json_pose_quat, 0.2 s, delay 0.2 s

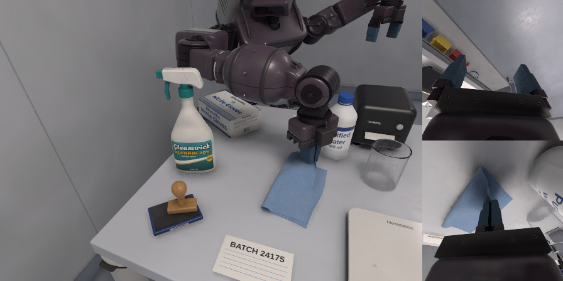R 894 -267 54, 0 6 -100, 0 100 6, 2. L 552 315 195, 0 0 -100, 0 100 0, 94. Camera 1266 -632 422, -80 26 -55, 35 93 -7
{"right": {"position": [0.894, -0.267, 0.054], "rotation": [0.002, 0.000, -0.999, -0.032], "gripper": 0.002}, "left": {"position": [0.552, 0.315, 0.195], "rotation": [0.000, 0.000, 1.000, 0.000], "gripper": 0.094}}

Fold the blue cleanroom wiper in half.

{"right": {"position": [0.904, -0.253, 0.029], "rotation": [0.009, -0.041, -0.998, -0.041], "gripper": 0.005}, "left": {"position": [0.553, 0.315, 0.194]}}
